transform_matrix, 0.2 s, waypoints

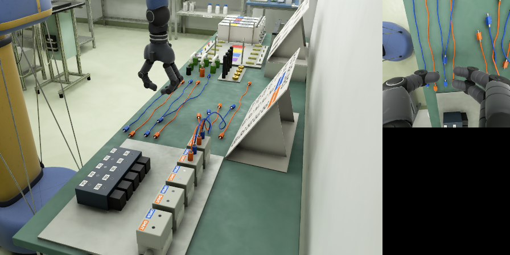R 785 -163 128, 0 -1 -100, 98 -18 0, 25, tips 0 -25 158, 15 23 160, -15 23 160. Camera 1176 -1233 622, -22 84 -49, 97 26 2
matrix: 0.177 0.984 0.002 0.785 0.984 -0.177 -0.009 -0.163 -0.009 0.004 -1.000 0.128; gripper: 0.025; thumb: 0.000 -0.025 0.158; index: 0.015 0.023 0.160; middle: -0.015 0.023 0.160

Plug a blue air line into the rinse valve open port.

matrix: 0.167 0.986 0.001 0.779 0.986 -0.167 -0.001 -0.151 -0.001 0.001 -1.000 0.085
